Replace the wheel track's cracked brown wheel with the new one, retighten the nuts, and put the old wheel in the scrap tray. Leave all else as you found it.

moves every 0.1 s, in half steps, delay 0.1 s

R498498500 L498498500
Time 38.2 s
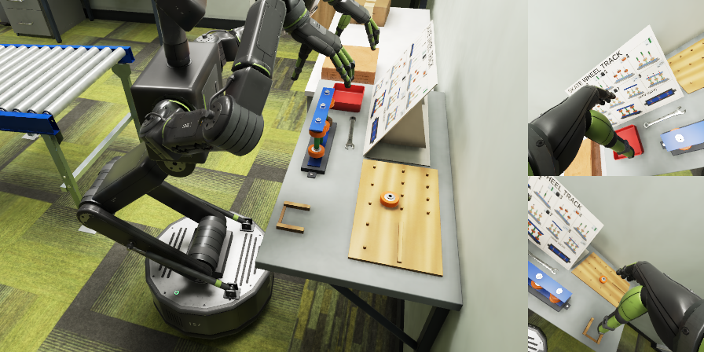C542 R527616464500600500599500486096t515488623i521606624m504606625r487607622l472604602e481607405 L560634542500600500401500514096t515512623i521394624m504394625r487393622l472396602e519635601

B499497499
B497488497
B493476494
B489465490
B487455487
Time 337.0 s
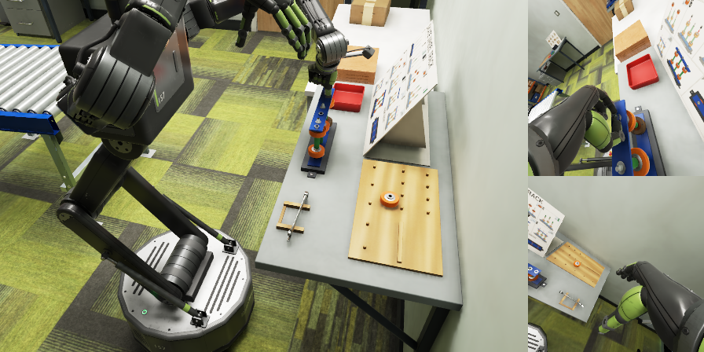C542 R500580428500600500596500473096t515488623i521606624m504606625r487607622l472604602e446570376 L540664526500600500504500400008t517470606i518438608m506456565r490458558l478459553e509592563

Lm500500506r500500502
L498498500500514500500t501499500m500500504r500500502l500500502
L500498502500558500500r500500502
L501498504500598500500m500500502e476484549
L499496504500614500500m500500501r500500502l500500502
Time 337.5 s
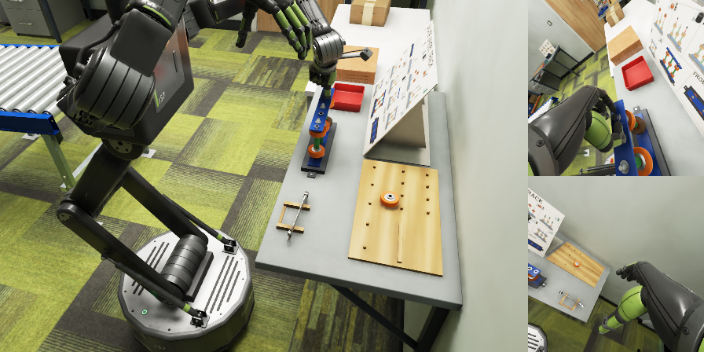C542 R500580428500600500596500473096t515488623i521606624m504606625r487607622l472604602e446570376 L541664526500600500485500401011t518472606i518435607m506456573r490459563l478460557e508592566

L500496502500616500500r500500502e457494578
L502498500500616500500r500500502
L502498498498616500500l501500501e437536599
L502498500498614500500
L500498500500608500500l501501501
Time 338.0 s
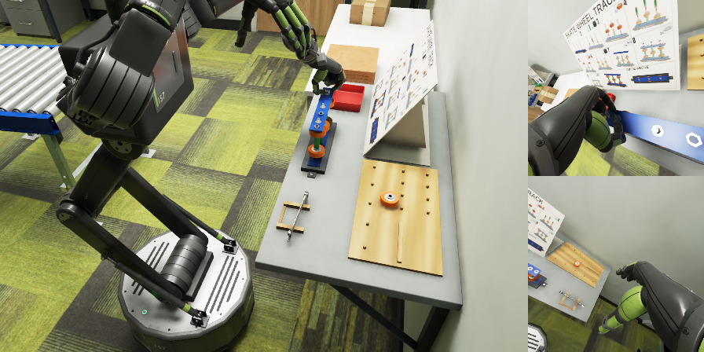C542 R500580428500600500596500473096t515488623i521606624m504606625r487607622l472604602e446571376 L541664526499600500406499467011t518471606i518435607m506456574r490459565l478460559e495593588

L500496498498596498500
L500496498498582498500e457516538
L500498498498576500500
L500498498498572502500
L502498498498570500500
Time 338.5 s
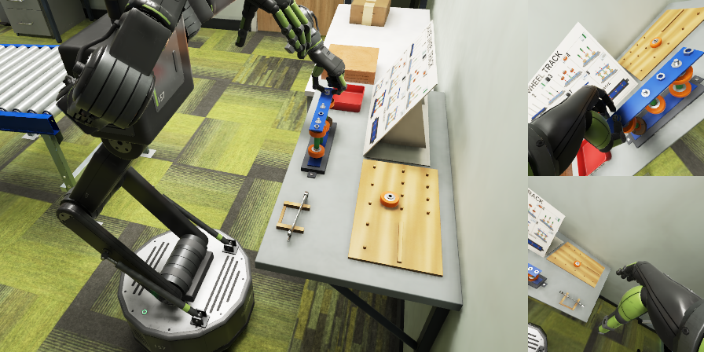C542 R500580428500600500596500473096t515488623i521606624m504606625r487607622l472604602e446571376 L542664525500600501414499551011t518471606i518435607m506456574r490459566l479461560e482599602

L500498498498568500500e504516499
L498498498500572500500e513526494
L498498498500576500500e525536486
L499496496500578500500e534538477
L497498495500588500500
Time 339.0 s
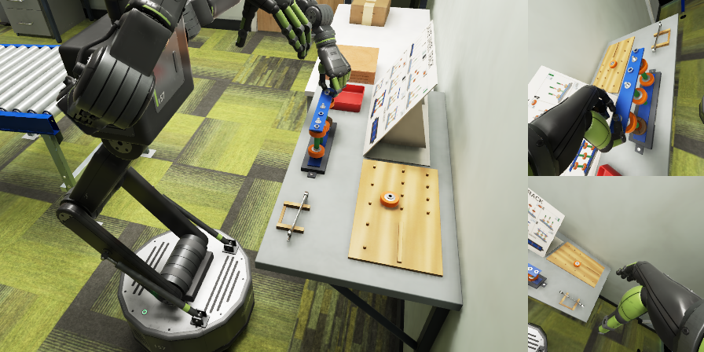C542 R500580428500600500596500473096t515488623i521606624m504606625r487607622l472604602e446571376 L542664525500600501464499593011t518471606i518435607m506456574r490459566l479461560e484605601

L495498495500602500500
L495496495498612500500
L495498495498616500500
L494498497500616498500e567500412
L494498499502616498500e560488408
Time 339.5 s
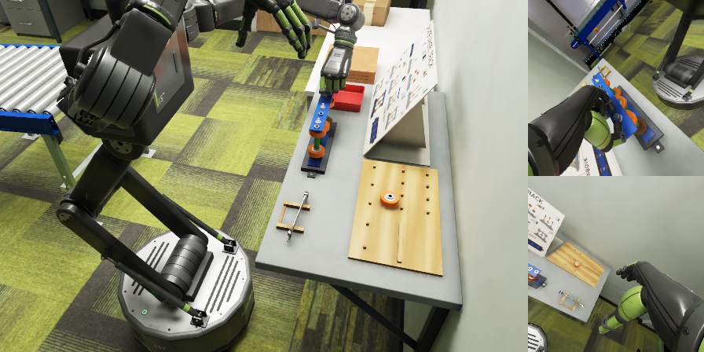C542 R500580428500600500596500473096t515488623i521606624m504606625r487607622l472604602e446571376 L542664524500600499554501584011t518471606i518435607m506456574r490459566l479461560e499610587

L496496499502618498500
L496498499502618498500e540484415
L494500501504616499500e528472430
L495496505504616499500e518456442
L497496506502588498500
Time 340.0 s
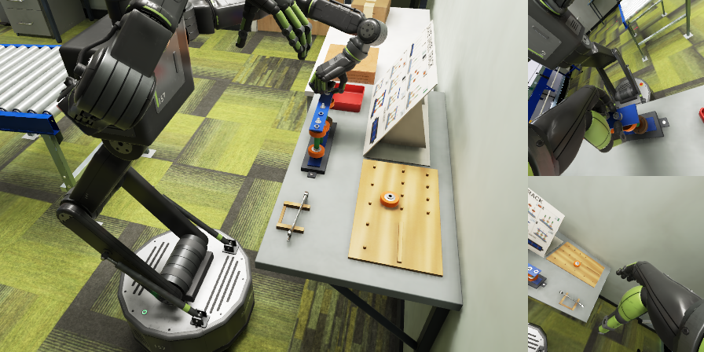C542 R500580428500600500596500473096t515488623i521606624m504606625r487607622l472604602e446571376 L541664524500600499600500491011t518471606i518435607m506456574r490459566l479461560e510607566

L497498504502542498500
hold
hold
hold
hold
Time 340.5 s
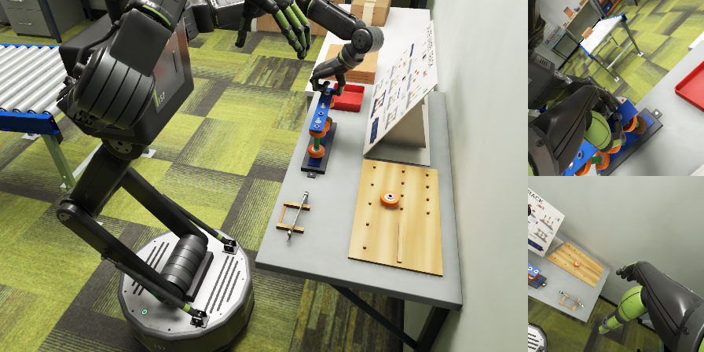C542 R500580428500600500596500473096t515488623i521606624m504606625r487607622l472604602e446571376 L540664524500600500588500453011t518471606i518435607m506456574r490459566l479461560e511603561

Lt500499500i500501500
L498498500500508500500t500495500i500505500
L498498502500506500500
L498498500500464498500i500505500e499498504
L500498500500416498500i501504500
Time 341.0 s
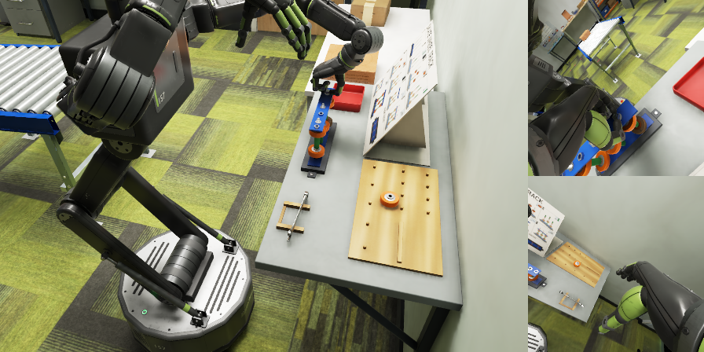C542 R500580428500600500596500473096t515488623i521606624m504606625r487607622l472604602e446571376 L540664524500600500588500453004t518467606i518439608m506456574r490459566l479461560e511602561

L500498500500392500500t500499500i500501500
L500498500498388500500t500501499i500502499l500500499e478512557
L502498502498388500500t501497497i501504497m500500497r500500498l500500498
L500498502498386500500t501495496i501507496r500500497l501500497e461498577
L500498502498386500500t501495498i501506497m500500497
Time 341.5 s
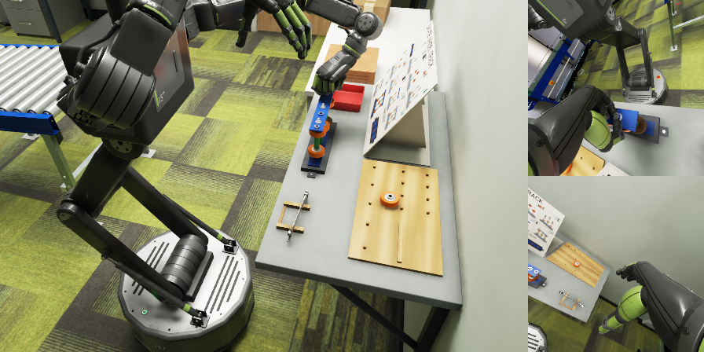C542 R500580428500600500596500473096t515488623i521606624m504606625r487607622l472604602e446570376 L541664524501600500588499548002t518466605i519441607m506456572r490459565l479461558e507604573

L500496502498386500500t501494499i501507498m500500497r500500497l501500497
L500496502498388500500t501494498m500500497r500500497e436500581
L500496500498390500500t501493498m500500497l500500498
L500498500498400500500t501493497i501507497m500500497r500500497l500500498e440490557
L498498500498410498500
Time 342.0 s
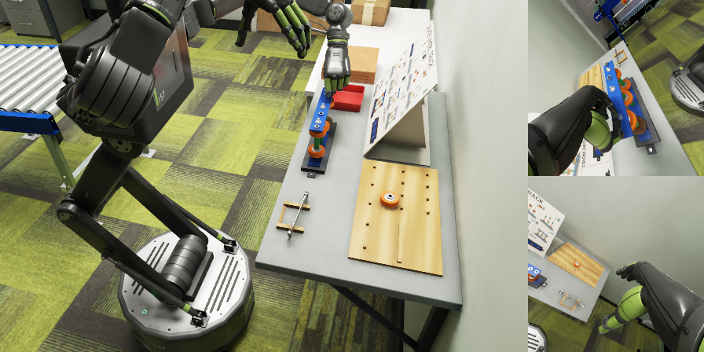C542 R500580429500600500596500473096t515488623i521606624m504606625r487607622l472604602e446570376 L542664525500600501503499600001t517466606i519443607m506456568r490460560l479461555e491604594

L496498499500418498500t501494498i501505498m500500497r500499497l500499498
L496498499500424500500t501495498m500500497l500499498e470486521
L496498499500428500500i501504498
L496498497500430500500t501496498m500499498r499499499l500499499e491504507
L496498497500428500500i500503498e500520502
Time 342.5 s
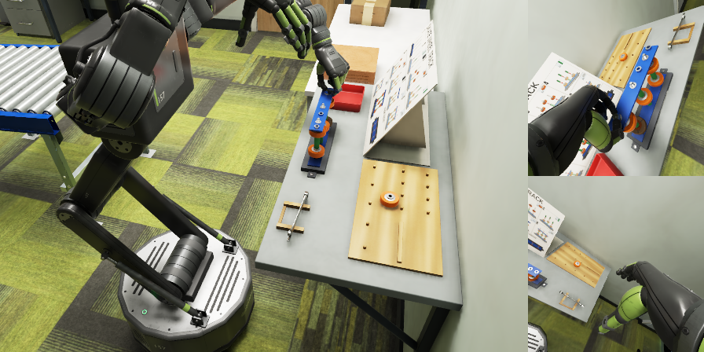C542 R500580429500600500596500473096t515488623i521606624m504606625r487607622l472604602e446571376 L542664526500600500435500576001t517466606i519443607m506456563r491459557l479460552e481601602

L498498498500426500500i500503499m500499500r499498499l500499500e509526497
L498498498502422498500t501497498m500500501r500499500e523524485
L498498498502410498500t502496498
L498498500502398498500e556504456
L498498498502390500500
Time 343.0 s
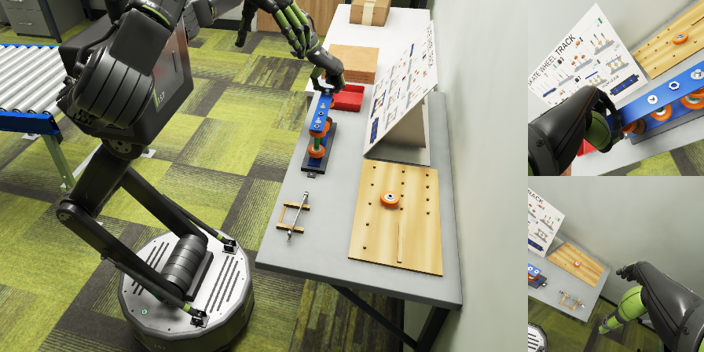C542 R500580429500600500596500473096t515488623i521606624m504606625r487607622l472604602e446571376 L541664526500600499401500511002t517466606i518443608m506455564r490457557l478459552e485606600

L498498498502396500500t501497499
L498498498502434498500t500499500i500501500
L500498498504474499500t500501500i500499500
Lt500503501i499497500
Lt500505501i499495500
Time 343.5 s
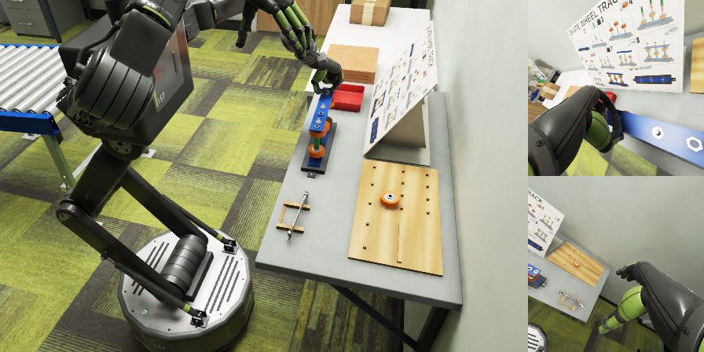C542 R500580428500600500596500473096t515488623i521606624m504606625r487607622l472604602e446571376 L541664526501600500412501453004t516467607i518442608m506455564r490457557l478459552e497606588

Lt501506499i499493499m500501505r500500503l500500502
Li499495500m500501507r500500504l500501503
Lt501500499m500501507r500501503
L496498499500508500500m500500505r500503504l501503504
L498498500500544502500m500500504r500502504l501502503
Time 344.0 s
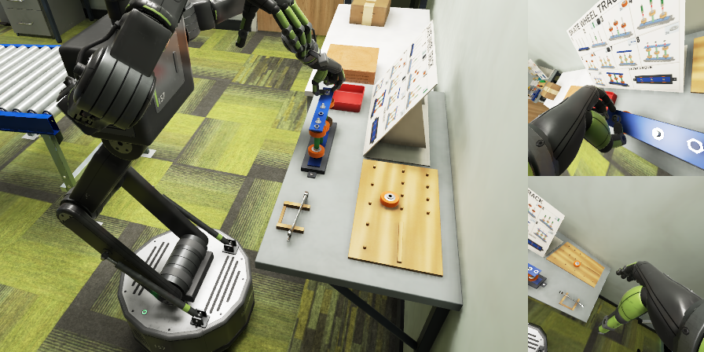C542 R500580428500600500596500473096t515488623i521606624m504606625r487607622l472604602e446571376 L541664526500600500412501453012t517473606i517435608m506457571r490458561l478460555e498606587

L500498500500582502500r500502503l501501503
L500498500500602500500r500500502e432506568
L500498500498604498500r500500502l500500501
L500496498498596498500l500500501
L500496498498586500500
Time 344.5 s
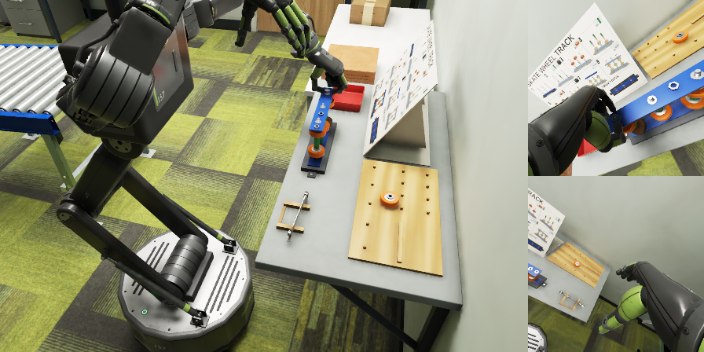C542 R500580429500600500596500473096t515488623i521606624m504606625r487607622l472604602e446570376 L542664526500600501404499529011t517472606i517435608m506457574r490460565l479462558e485607600

L501496496498582500500l500499501
L501496496498578498500
L500496498498576498500
L498496498498576500500
L497496495500580500500
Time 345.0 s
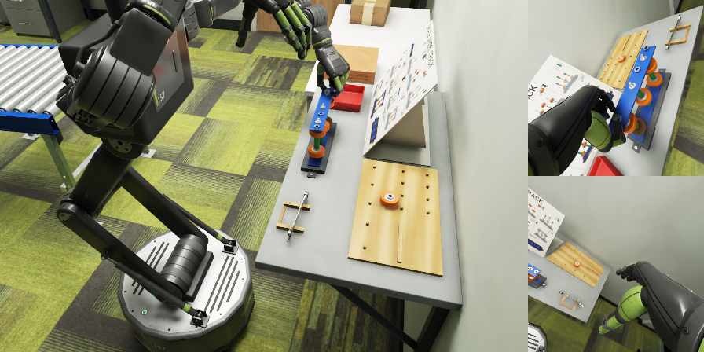C542 R500580428500600500596500473096t515488623i521606624m504606625r487607622l472604602e446570376 L542664525500600500449500586011t517472606i517435608m506457574r490460566l479461559e481608603

L497496495500584500500
L497498495500592500500
L497498495500600500500
L495498495500604500500
L494498497500606500500e563500427
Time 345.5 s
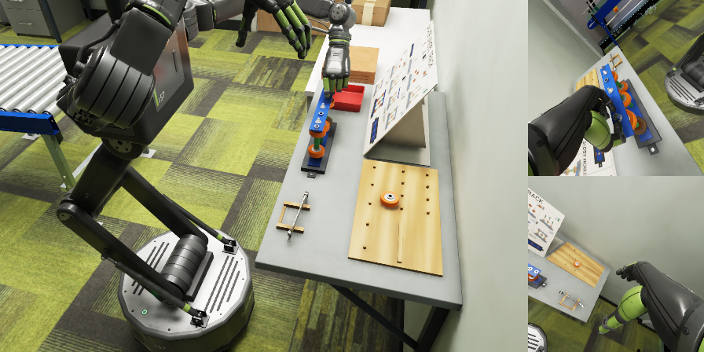C542 R500580428500600500596500473096t515488623i521606624m504606625r487607622l472604602e446570376 L542664525500600500531500595011t517472606i517435608m506457574r490460566l479461559e492611594

L494498499500606498500
L494496499502598498500e551490425
L494496499502562500500
hold
hold
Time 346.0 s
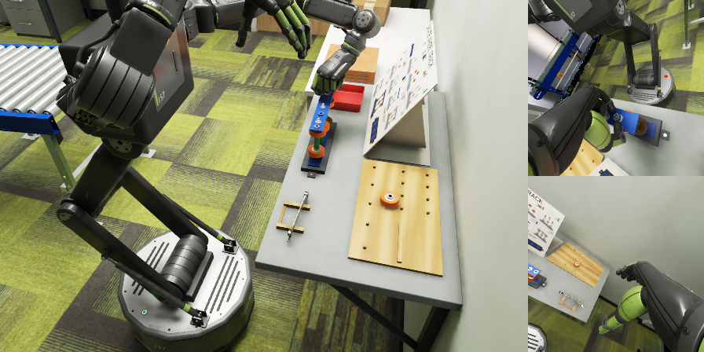C542 R500580428500600500596500473096t515488623i521606624m504606625r487607622l472604602e446570376 L541664524500600499588501548011t517472606i517435608m506457574r490460566l479461559e505610577

hold
L498498500
hold
Lt500495500i501505500
hold
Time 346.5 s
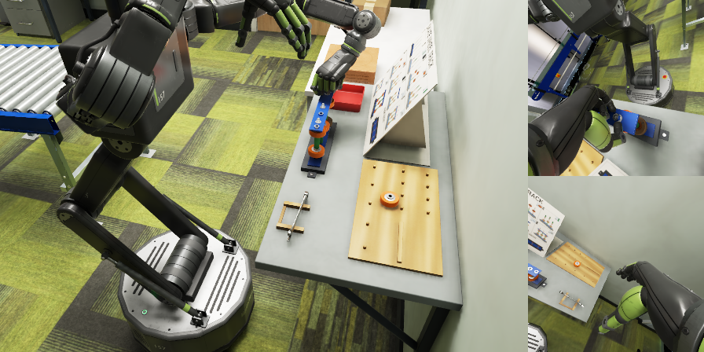C542 R500580428500600500596500473096t515488623i521606624m504606625r487607622l472604602e446570376 L541664524500600500588500548011t517471606i517435608m506457574r490460566l479461559e506610576

L498498500502478500500i501505500
L500498500502434500500i500504500
L500498500500404500500t500501499i500502499e454498571
L499498504498394498500t500499499i500503498m500500498r500499498l500500498
L497496504500394498500t501496498i501504497m500500497r500500497l501500497
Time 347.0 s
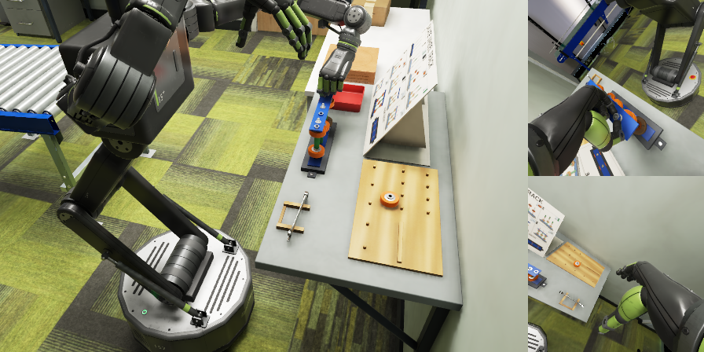C542 R500580428500600500596500473096t515488623i521606624m504606625r487607622l472604602e446570376 L542664524500600501553500585004t517468606i518441608m506457574r490460566l479461559e500610584

L498496502500394500500t501496498m500500497r500500497
Re502500502 L500496500498398498500t501495498i501506498m500500497r500500497l501499497e440488555
L500496500498408498500m500500497r500500497
L500494500498418498500m500500497r500500497l500500498
L500494500498428498500t501495498i501505498m500500497r500500497l500500498
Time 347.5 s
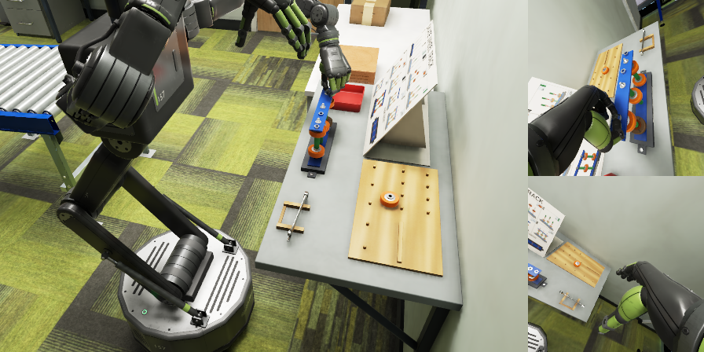C542 R500580428500600500596500473096t515488623i521606624m504606625r487607622l472604602e446570376 L542664525499600501465499594001t517466606i519443607m506457569r490460561l479460555e485608601

L500492498500438500500m500500497l500500498
L500490498500444500500m500500497r500499497l500499498
L500488498500448498500m500500497l500499498
L500482498500454498500t500496498i500504498m500499498
L500478498500464500500t500497498i500503498r499498499l500499499
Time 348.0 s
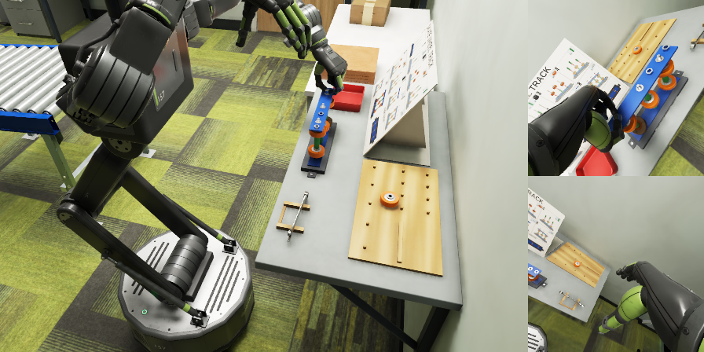C542 R500580429500600500596500473096t515488623i521606624m504606625r487607622l472604602e446570376 L542663526500600501422499562002t518466606i519443608m506457564r490459557l478459552e480608604

L500482498500478500500t500498498i500502498m500499500r499498500
Lt500498500i499497501m500501511r500501509l501502508
hold
L498498500500500500500
Lm500499502l500500502
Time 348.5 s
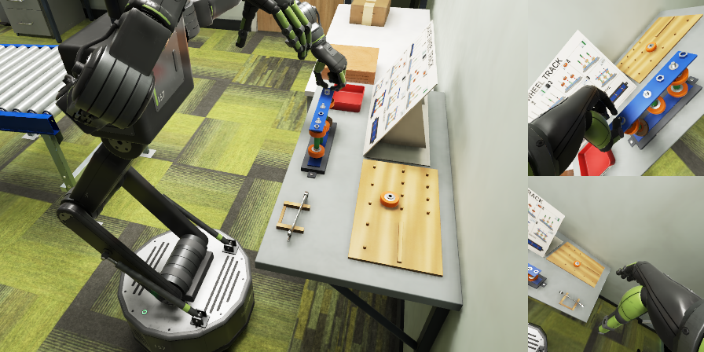C542 R500580428500600500596500473096t515488623i521606624m504606625r487607622l472604602e446570376 L543661526500600500414500551000t517464606i518442608m507457573r490460565l479461558e481607603

Lr500500501
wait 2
L496500499t500507501i499493499
L494500497500506500500i499493500
L494500497502532500500
L498500498502560500500t500502499
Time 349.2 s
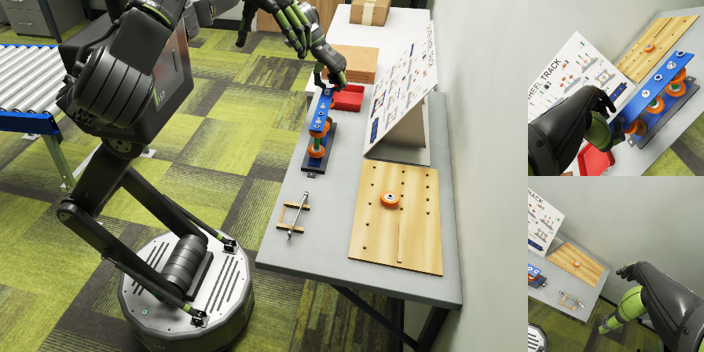C542 R500580428500600500596500473096t515488623i521606624m504606625r487607622l472604602e446570376 L542661525500600500416500555009t517470607i518436608m507456574r490460566l479461559e481607603

L500500498500576500500
L500498498498580500500
L499498496498580500500
L497498495500588500500
L497498495500598500500
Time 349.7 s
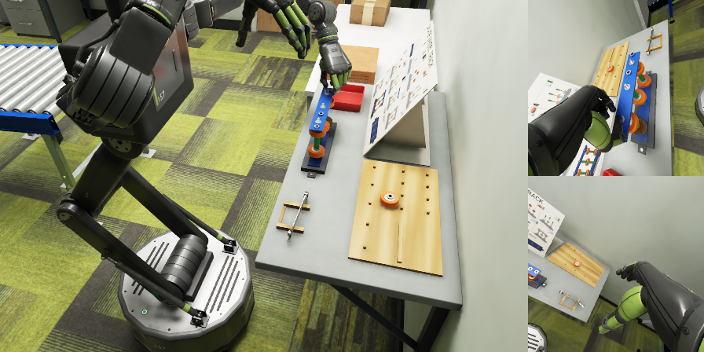C542 R500580429500600500596500473096t515488623i521606624m504606625r487607622l472604602e446570376 L542662525499600501472499596010t517471606i517435608m507456574r490460566l479461559e484609601

L495498495498606500500
L495500495498610500500
L494500497500610500500
L494500497502608500500e562494417
L492498497502608498500
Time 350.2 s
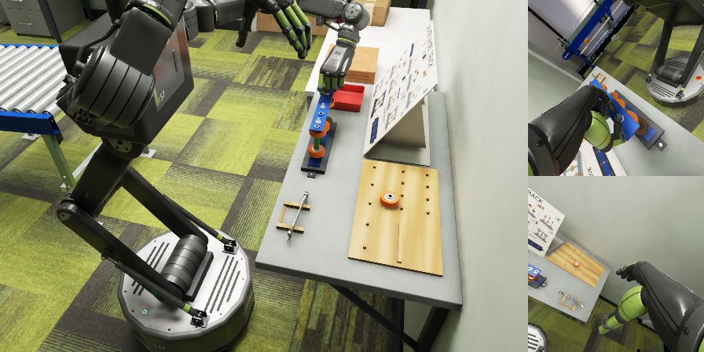C542 R500580428500600500596500473096t515488623i521606624m504606625r487607622l472604602e446570376 L542662524500600499565501576010t517471606i517435608m507456574r490460566l479461559e499612586

L494498499502610498500
Re502500500 L494500501502610500500e537486423
L494500501502610500500e527458432
L496498501502610498500e518434440
L495498503502608498500e512448453
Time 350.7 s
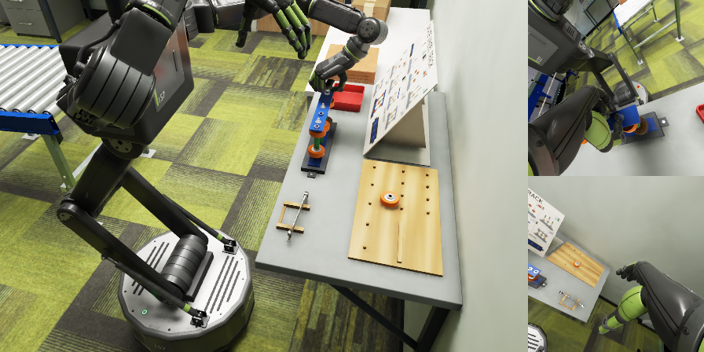C542 R500580428500600500596500473096t515488623i521606624m504606625r487607622l472604602e446570376 L540663524499600499599501485010t517471606i517435608m507456574r490460566l479461559e510607566

L497500504502584498500
L497508504502542500500
L500508502
hold
hold
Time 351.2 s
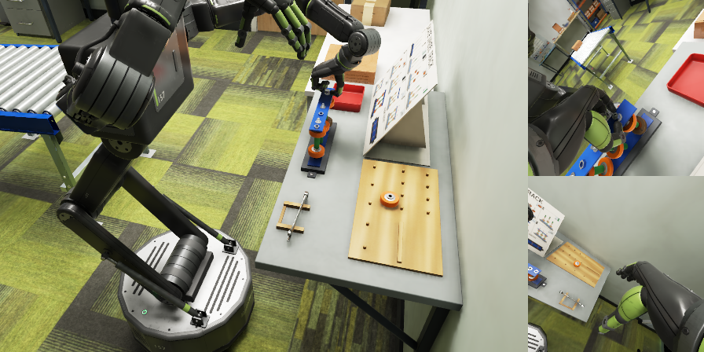C542 R500580428500600500596500473096t515488623i521606624m504606625r487607622l472604602e446570376 L540664525499600500580501440010t517471606i517435608m507456574r490460566l479461559e512601560

hold
hold
L496496499500502498500t500495500i501505500
L496496499500496498500
L498496500500458498500i501505500e499502504
L500496500500418500500i500504500
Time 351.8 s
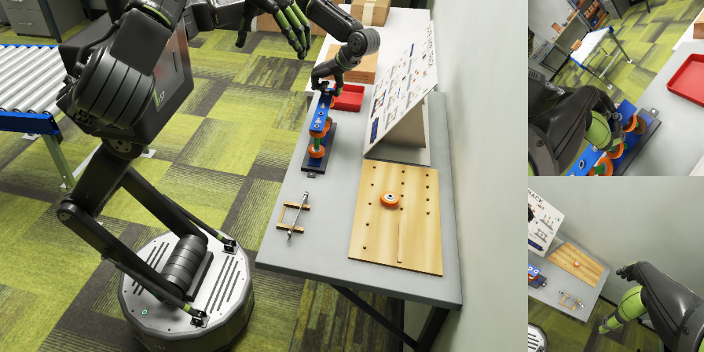C542 R500580428500600500596500473096t515488623i521606624m504606625r487607622l472604602e446570376 L540664524500600500580500441005t517468606i518438608m507456574r490460566l479461559e511601560

L500498500500400500500t500499500e491512529
L500500500498396500500t500502499i500502498
L500498500498396498500t501499498i501503497m500500498r500500498l500500499e479504555
L500498500498396500500t502496497i501505497m500500497r500500497l500500497
L500496500498394500500m500500497
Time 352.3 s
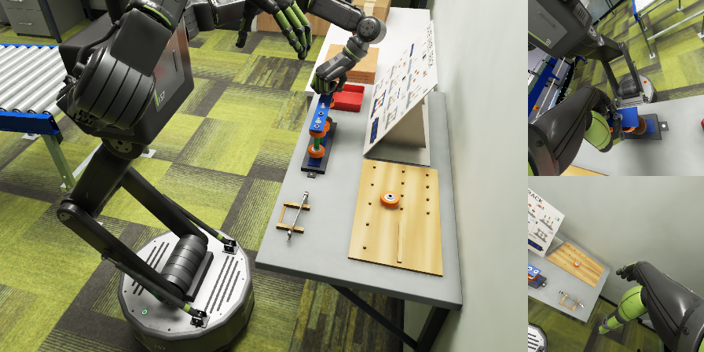C542 R500580428500600500596500473096t515488623i521606624m504606625r487607622l472604602e446570376 L541664524500600501597499524004t517468606i518442607m507456573r490460566l479461559e508603570

L500494502498394500500t501495498i501505499m500500497r500500497l501500497e453498579
L500494502500396498500t501495498m500500497r500500497l501499498
L498496502500396498500t501494498m500500497l501499498
L498496502498396498500i501506498m500500497r500500497l500500498
L498496502498396498500t501495498m500500497l500500498e437490561
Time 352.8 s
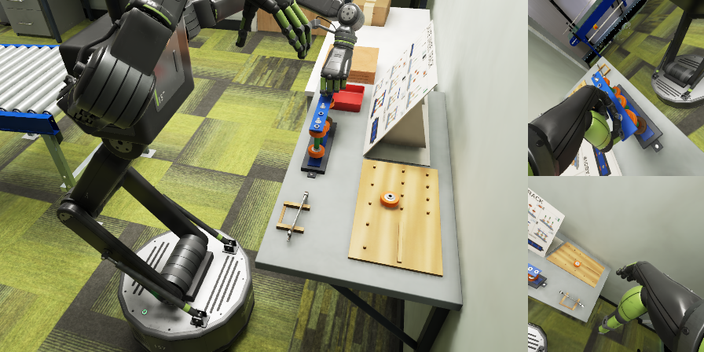C542 R500580428500600500596500473096t515488623i521606624m504606625r487607622l472604602e446570376 L542664525500600502535499594002t517466606i519443607m507456568r490460561l479460555e495603590

L498496500498408498500i500505498m500500497r500499497l500500498
L496496499498420498500t501496498i500504498m500500497l500499498
L496498499500430498500t501498499i500503499m500499498
L496496497500450498500i500502499m500499500r499498499
L497496495498472498500m500500502r499499501l500500501
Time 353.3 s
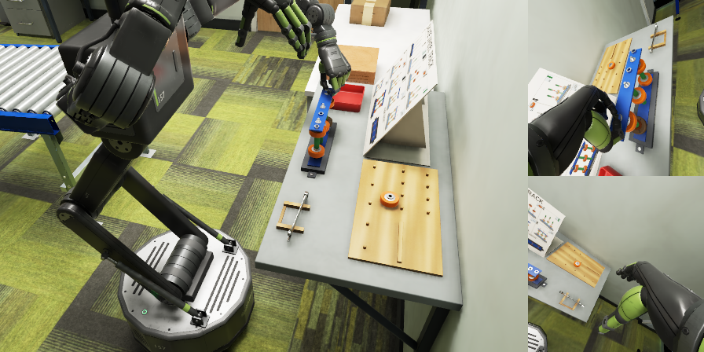C542 R500580429500600500596500473096t515488623i521606624m504606625r487607622l472604602e446570376 L542664526499600501455499589002t517466606i518443608m507456564r491459558l479459552e483601601

L499496496500488498500t501499499i500502499m500500503l500500502
Lr500501503
Lm500500502l500501502
Lm500501502
L497496495500502498500t501498498r500500501
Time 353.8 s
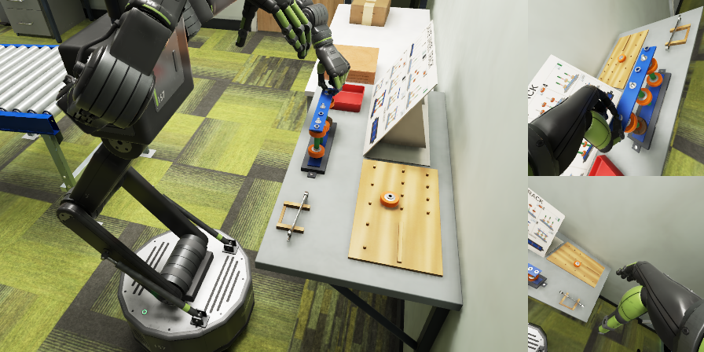C542 R500580429500600500596500473096t515488623i521606624m504606625r487607622l472604602e446570376 L542664526500600500443500582003t517467607i518443608m507456567r490459560l478460554e482601602

hold
Ll501500500
Lt501497498m500499500r500500499
Lt500498499
L497498495t500499500i500501500m500500499r500499500l499500500
Lt500502500i500498500m500501500r500500501
L496500497t501503500i500497500
L496502497t501497499i501502499m499500507r500501505l501501505
L496502497t501493498i501506498m499500505r500501503l501501503
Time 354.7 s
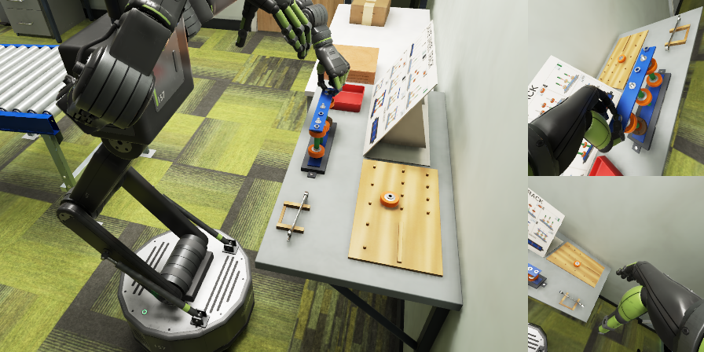C542 R500580428500600500596500473096t515488623i521606624m504606625r487607622l472604602e446571376 L542664525500600500444500583005t517469607i518441608m507457568r490459561l478460555e482601602

L496500497500500500500t501491497i501508497m500499500r500500499l501500500
Lm500500497l501499497
L498498498500498500500m500500497
L498496498500488500500m500500497r500500497l501499498
L496496499502480500500m500500497l500499498
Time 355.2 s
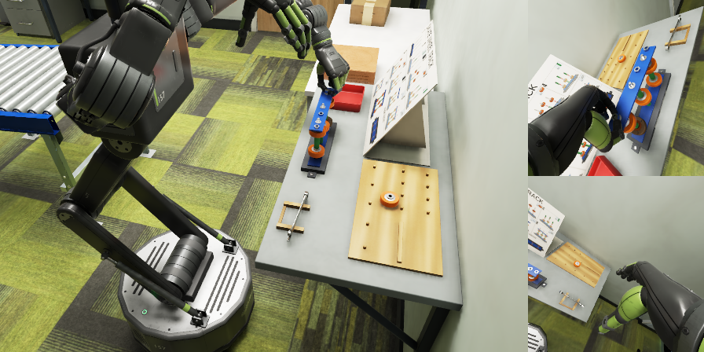C542 R500580429500600500596500473096t515488623i521606624m504606625r487607622l472604602e446570376 L542664525500600500442500581002t517467607i519444607m506457569r490459561l479460555e482601602

L496494499502478500500m500500497r500499497l500499498
L498494498500478498500t501493497m500500497r500499497l500500498
L498494498500482498500t501495498i501504498m500500497l500499498
L496494497500486498500t501494497i501505498r500499498
L498494498t501493497i501506497m500499498l500499499
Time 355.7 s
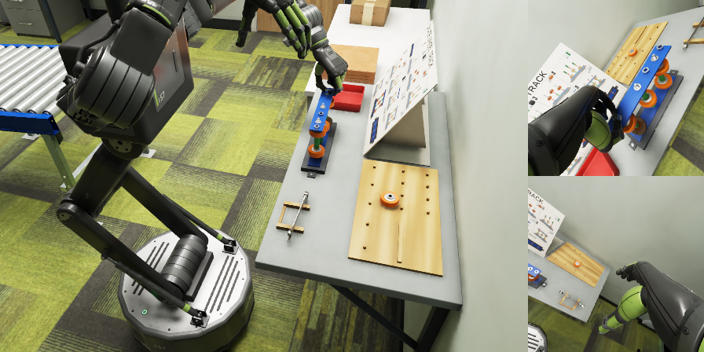C542 R500580429500600500596500473096t515488623i521606624m504606625r487607622l472604602e446570376 L542664526500600500428500569002t517467607i519443608m506457564r490458557l478459552e481601603

L498494498500498500500t501493496r499499499
hold
hold
Lm500499500
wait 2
L496496499500470500500e502514500
L496498499500438500500e509526497
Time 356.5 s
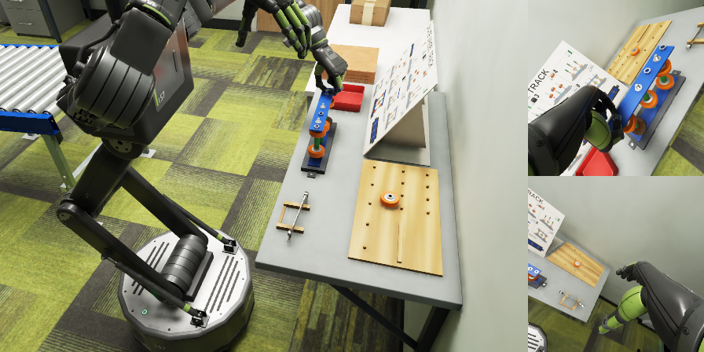C542 R500580429500600500596500473096t515488623i521606624m504606625r487607622l472604602e446570376 L542664526500600500427500568003t517467607i518444608m506455563r489457556l478458551e481601603

L496498499500422500500e520532491
L496496501502410500500
L496498501502398500500
L496498499502392498500
L496496499502394498500e573490423
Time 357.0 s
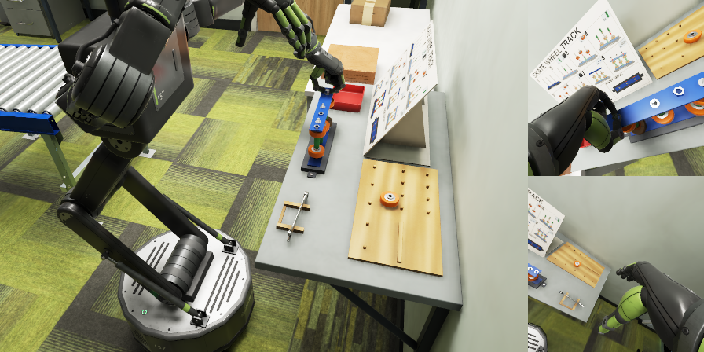C542 R500580428500600500596500473096t515488623i521606624m504606625r487607622l472604602e446570376 L541664526499600500400499501002t517466607i518443608m506455563r489457556l478458551e488606598

L496496499502428498500
hold
L498498502502494500500
L498498502
Lt501495498
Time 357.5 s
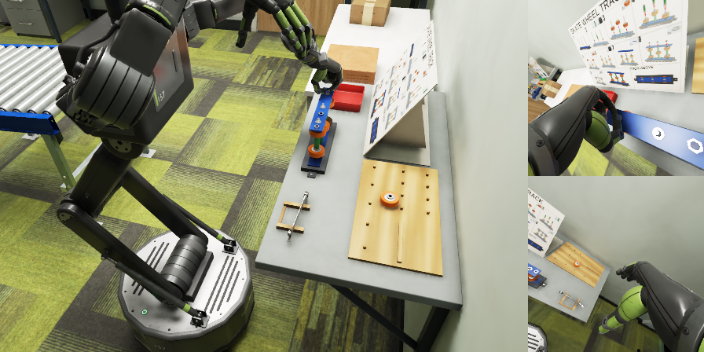C542 R500580428500600500596500473096t515488623i521606624m504606625r487607622l472604602e446570376 L541664526501600500413500451002t517466606i518443608m506455563r489457556l478458551e498605587

Lt501497499i501504498
Li501503498m500501501r500500501l501501501
Lm500501502r500500502
Lm500501503r500501502l501501502
hold
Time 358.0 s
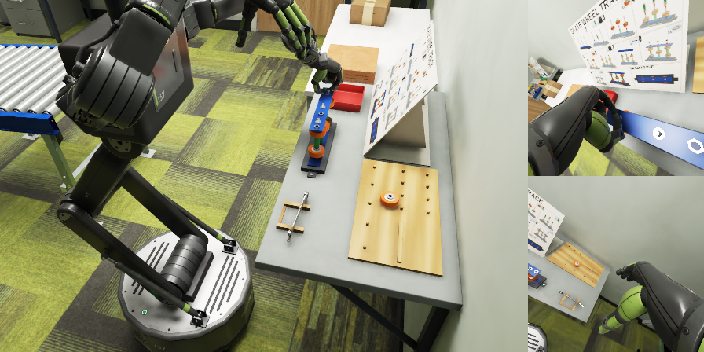C542 R500580428500600500596500473096t515488623i521606624m504606625r487607622l472604602e446570376 L541664526500600500413500451002t518467607i519443608m506455564r490458557l478459552e498605587

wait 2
L498496500
hold
L498494500
L498492500
hold
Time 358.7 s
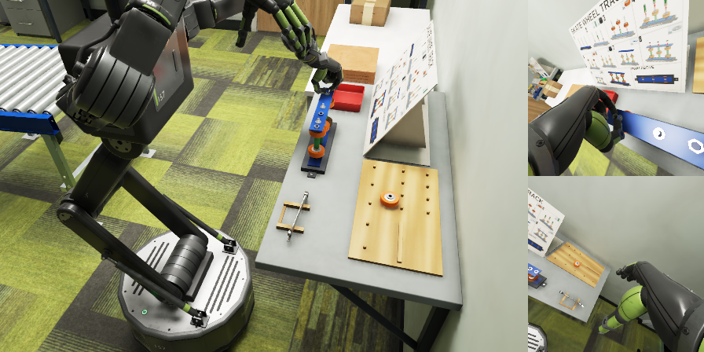C542 R500580428500600500596500473096t515488623i521606624m504606625r487607622l472604602e446570376 L541663526500600500413500451002t518467607i519443608m506456566r490458558l479459553e498605587

L498494500
L498492500
L498490500
L496488499
hold
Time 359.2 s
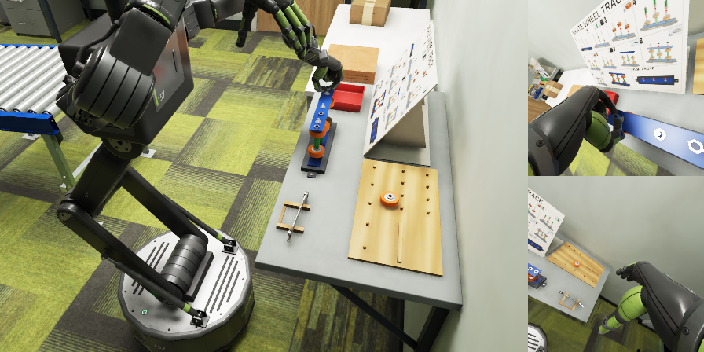C542 R500580428500600500596500473096t515488623i521606624m504606625r487607622l472604602e446570376 L541662526500600501413500451002t518467607i519443608m506456566r490458558l479459553e498604587

hold
hold
L495498483
L491498466e521492473
L490500460e524492467
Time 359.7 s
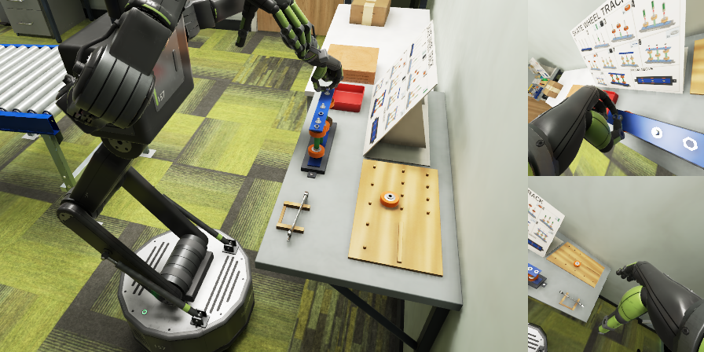C542 R500580429500600500596500473096t515488623i521606624m504606625r487607622l472604602e446570376 L540661524500600500413500451002t518467607i519443608m506456566r490458558l479459553e499604586

L490504464e521500469
L490512474e516506476
L492514485e511504484
L497514495
L498512498
